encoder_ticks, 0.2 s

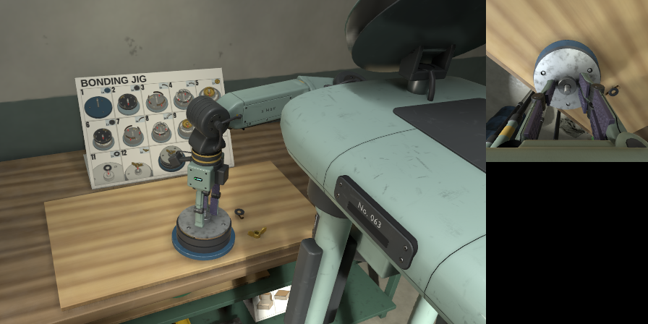R joints 37 108 -73 135 -66 89 53, 484 182 91, 1 -1 -100, 75 -66 1, 42. Torso joints 613. Base. Camera -271 462 726, 77 -37 -52, -39 -92 8
2464,3273,1214,3586,1296,3066,2647,42,613,0,0,2048

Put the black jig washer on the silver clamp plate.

2466,3273,1220,3585,1299,3067,2646,42,613,0,0,2048
